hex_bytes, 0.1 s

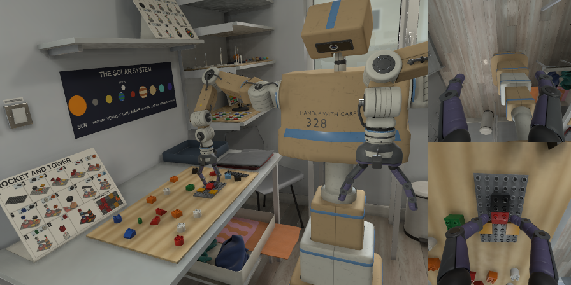R -72 546 1254, 0 100 0, 89 0 -46, 39, tips 0 -28 146, 0 27 147. L 353 358 630, 0 100 0, -88 0 48, 126, tips 0 75 146, 0 -74 147. Base. Camera 591, -3 27 96, 100 10 0

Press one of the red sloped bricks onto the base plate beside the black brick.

7F879F7C4800800800B1A8008008008008008007FF7FB800800800800000800800800800800800800800800
